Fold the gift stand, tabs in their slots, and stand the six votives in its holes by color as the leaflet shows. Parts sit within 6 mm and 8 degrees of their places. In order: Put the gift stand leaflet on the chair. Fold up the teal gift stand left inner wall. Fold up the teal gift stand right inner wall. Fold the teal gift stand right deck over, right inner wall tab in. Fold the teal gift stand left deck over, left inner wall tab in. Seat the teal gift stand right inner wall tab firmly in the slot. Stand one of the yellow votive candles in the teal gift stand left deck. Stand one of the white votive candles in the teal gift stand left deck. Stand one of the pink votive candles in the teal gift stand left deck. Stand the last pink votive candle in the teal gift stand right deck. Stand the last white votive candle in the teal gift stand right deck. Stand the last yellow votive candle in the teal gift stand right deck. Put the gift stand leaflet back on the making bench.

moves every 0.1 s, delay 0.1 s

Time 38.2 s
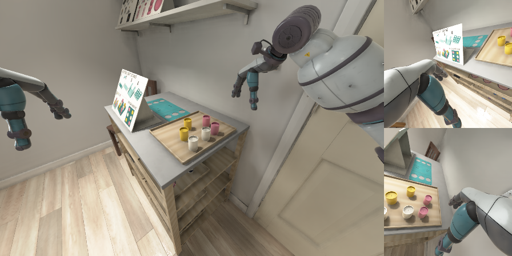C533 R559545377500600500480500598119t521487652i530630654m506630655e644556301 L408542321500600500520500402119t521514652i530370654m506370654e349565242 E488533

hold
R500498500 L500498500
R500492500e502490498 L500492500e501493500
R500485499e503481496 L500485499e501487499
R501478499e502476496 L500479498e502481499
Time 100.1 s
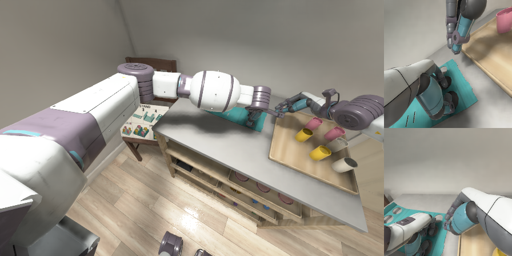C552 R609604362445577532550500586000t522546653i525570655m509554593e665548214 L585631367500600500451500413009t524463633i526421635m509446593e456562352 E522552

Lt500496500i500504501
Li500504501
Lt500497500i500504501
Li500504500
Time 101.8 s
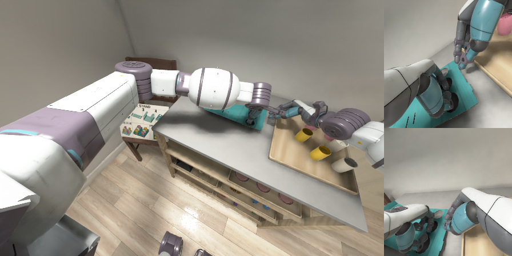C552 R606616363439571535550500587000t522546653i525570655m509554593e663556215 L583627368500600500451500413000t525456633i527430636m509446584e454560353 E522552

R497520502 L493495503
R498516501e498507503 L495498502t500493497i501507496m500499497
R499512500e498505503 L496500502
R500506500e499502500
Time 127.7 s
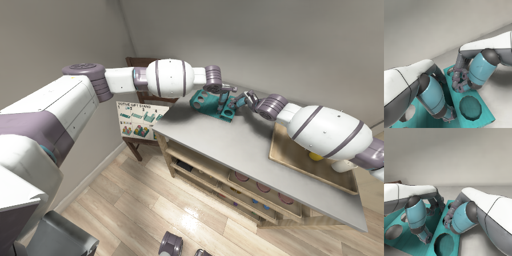C552 R560622387440575529543499590000t520550652i525565653m509554591e646570253 L551624392515599493457500410054t518493653i520392654m509446593e418560349 E522552

Lt508499501i503500501
Lt509499501
Li503499501
R497509501 Lt509498500
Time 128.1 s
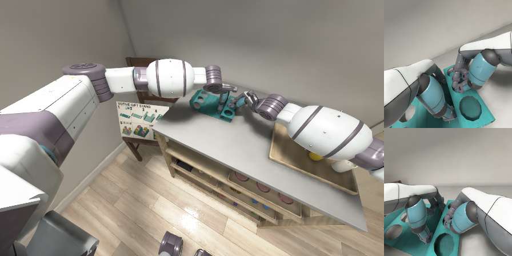C552 R560622387440575529543499590000t520550652i525565653m509554591e646570253 L551624392515599493457500410054t519493654i521392655m509446593e418560349 E522552

R497511501 Lt510498500i503499500
R497512501 L505503498
R497513501 L504503499t510498500
R497514501 Lt511498500
L504503500i503500500
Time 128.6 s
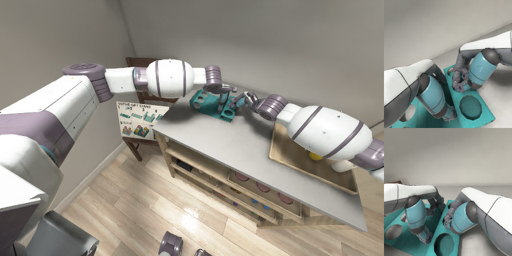C552 R560622388440575529543499590000t520550652i525565653m509554591e646571253 L551624392515599493457500410053t520492653i521392655m509446593e418561349 E522552

L503502501
R497514501 L501502501499500499500i502500500
L499502501496500494500
R497515501 L497501502493500488500
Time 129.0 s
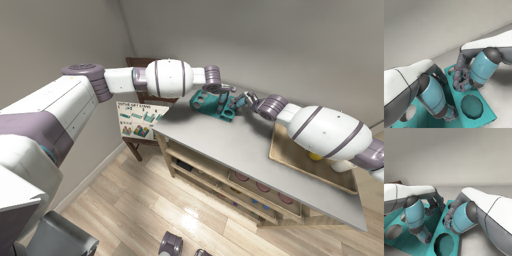C552 R560622387440574529543499590000t521550652i525565653m509554591e646571253 L550624392517598492457500410053t522492653i523391655m509446593e415561348 E522552

L495501504492500484500t508499501i500501501
L494501505492499484500t507499501
L496501504495499489500i498501500e485504493
Lt503500500
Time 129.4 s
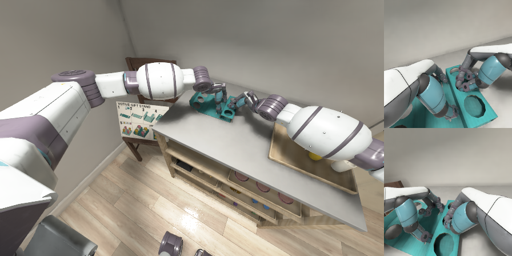C552 R560622388440574529543499590000t521550652i525565653m509554591e646571253 L548624393536592482456500410052t526491654i523392655m509446593e406565344 E522552

L501501502499499499500t502501500
Lt501501500
L501500503t498500500
L499494504t497496500i500504500
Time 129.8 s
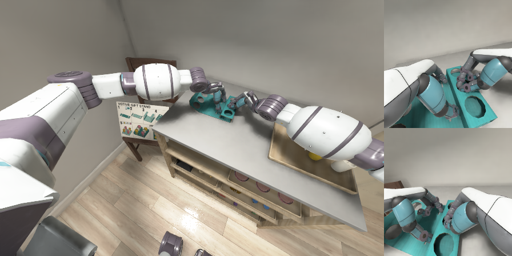C552 R560622388440574529543499590000t521550652i525565653m509554591e646571253 L548624393538591482457500410052t526491654i522392655m509446593e406564344 E522552

L498487505500500500500t496492500i500507500
L499484504500500501500t497490500i500510500
L502485501500500502500t499490500i500511500
L507489499501500502500t500491500i500510500
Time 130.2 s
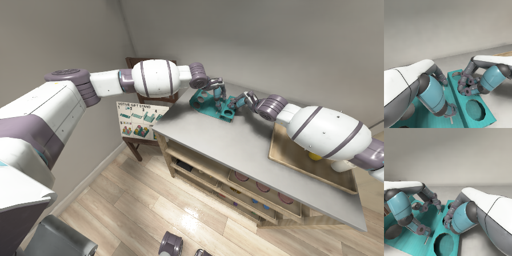C552 R560622388440574530543499590000t521550652i525565653m509554591e646571254 L548618394538591482457500410041t522484654i522400655m509446593e406562344 E522552

L510493498501500502500t500498500i500504500
L511499497501500502500t500498500i500503500
L509503498501500502500t500499499i500504499
L506508499t500492499i501509499m500500498
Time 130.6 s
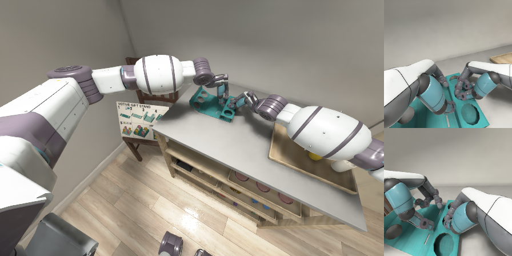C552 R560622388440574530543499590000t521550652i525565653m509554591e646571254 L551615392535592484457501410030t521477654i522408655m509446593e410561346 E522552

L502511501t500499500i500501500m500500501e503500501
R496514502 L499512502t499500500i500497500m500500501
L499511502t499502500
R495513503 L498513502
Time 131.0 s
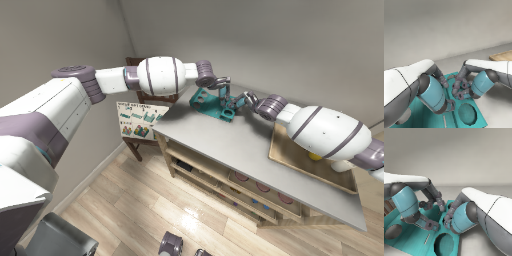C552 R560622388440575530543499590000t521550652i525565653m509554591e646571254 L552617392534593484457500410025t523473653i522410654m509446593e410561347 E522552

R494513503 L498514502500500501500t498503500
R493513503 L498515502t497503501
R493513503 L498516502t495504501i499500501
Li499499501
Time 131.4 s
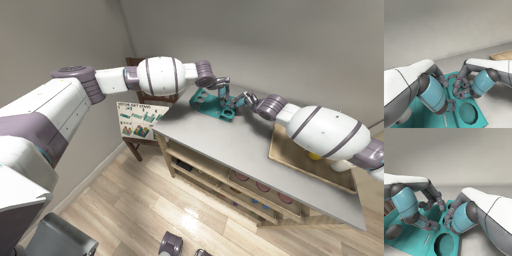C552 R559622388440575530543499590000t520550652i525565653m509554591e646571254 L552617392534593484457500410025t524473653i523410654m509446593e410561347 E522552

Lt494504501
R494513503 Lt494504500
Lt493505500i499498500
Lt492505500
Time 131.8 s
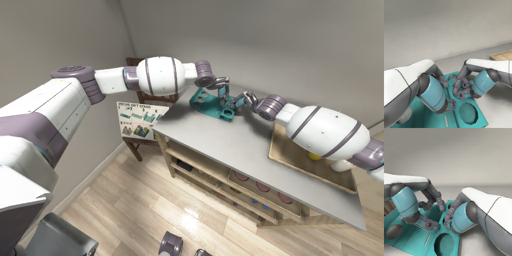C552 R559622388440574530543499590000t520551652i525566654m509554591e646571255 L552617392534593484457500410025t524473653i522410655m509446593e410561347 E522552

hold
L499516501t491506500i498498500
R496512502 L499512501
R497510501 L499507502t491508500i499496500
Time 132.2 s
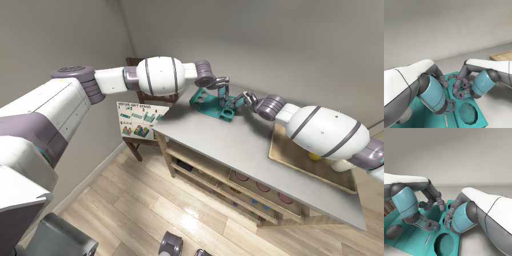C552 R559622388440574530543499590000t521551652i525566654m509554591e646571255 L551617392534593484457500410025t522474653i522410654m509446593e410561347 E522552

R499508500 L498501503t493512500i498492500
R500507500 L497497503t495515500i498487500
R500505500i499505501 L495496503t501512500i498485500
R501504500 L493498504t506507500i500490500
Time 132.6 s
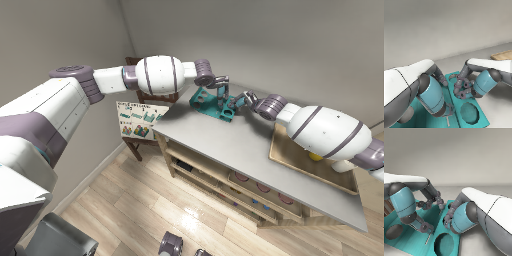C552 R559622387440575529543499590000t521551652i525565653m509554591e646571253 L550616392534593484457500410041t515485653i521402655m509446593e409561346 E522552

Li501495500
R500503500 L498501502t504501500
hold
hold
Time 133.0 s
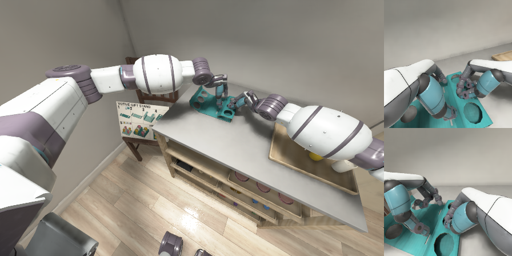C552 R559622387440575529543500590000t521551652i525566653m509554591e646570253 L549615393534593484457500410053t521492653i521392655m509446593e407560345 E522552

hold
hold
R501503500 L500502499
L500502498
hold
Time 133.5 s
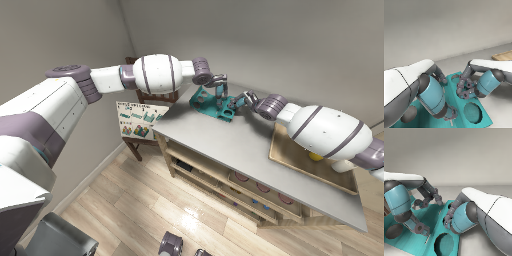C552 R559622387440575529543500590000t521551652i525566653m509554591e646571253 L549615393534593484457500410053t521492653i521392655m509446593e407560345 E522552

hold
hold
R501502500 L498504502498500496500t500495500i500503500
R502500500500501500500 L495508504496500493500t500492500i500506500
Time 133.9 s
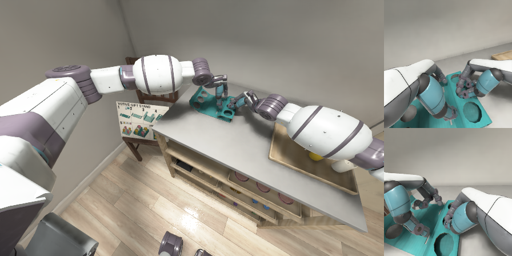C552 R559622387440575529543500590000t521551652i525566653m509554591e646570253 L548616392536592483457500410052t521491653i521392655m509446593e406561345 E522552

R501500500 L493513504496500492500t500489500i500509500
R499500500 L496515502496500492500t500489500i500510500e490508493
R499500500 L500517500497500495500t500490500i501511500e496507496
R499500501 L503514499t500499500i500503500
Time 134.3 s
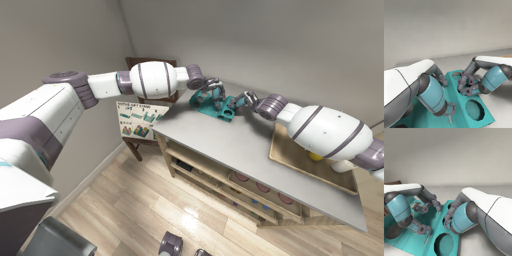C552 R559622387440575529544500590000t521550652i525568654m509554591e646571253 L547621393544587478456499410033t521478653i521405655m509446593e403564342 E522552

R499501501 L506512497500500499500t501489499i501512499m500500497
R498499501i500502501 L508510496t502478496i503522496m500501496
R497500501500500501500 L509510495t504470493i505529493m500501496
R496501502m500500499 L509509495t503479495i503523494m500500496
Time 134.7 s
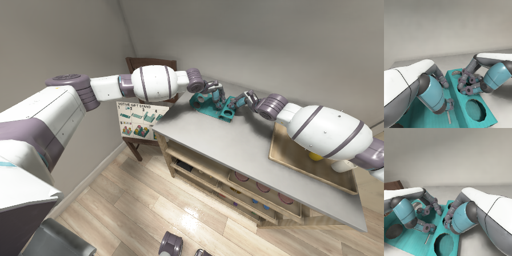C552 R560621387440575529544500590000t521549652i525567654m509554591e646571253 L549624393545586478457500410010t521463651i523418653m509446590e404566342 E522552

L506506497t499515504i498486503m500500503
Ri499504501 L504506495t498524506i496475505m500500503
L504508496i496471505
R496501502m500500501 L504511496t500519503i498481502m500499502
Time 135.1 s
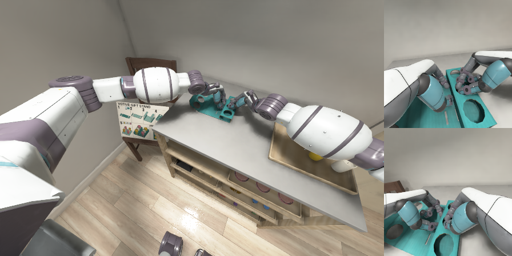C552 R559622387440575529544500590000t521549653i525566654m509554590e646571253 L550625393546586479457501410011t521461651i522413654m509447591e405568342 E522552

Lt501520503i498486501
Lt501522503
Lt502523503
L503513496t502524503i499494500
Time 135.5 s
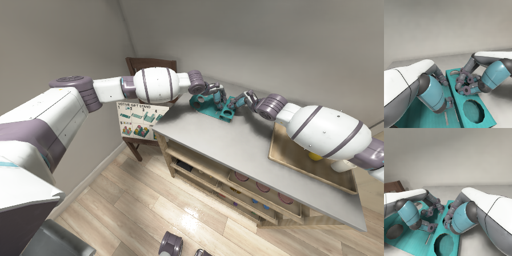C552 R559622387440575529544500590000t521549653i525566654m509554591e646571253 L550625393546586479457501410020t520465651i521403655m509446593e405568342 E522552

Ri499504501 Lt502526503i499497500
Lt503527502i500499500
R496502503 L503513495499500501500t503528502i500501500
R496504502 Lt503529502i500502500
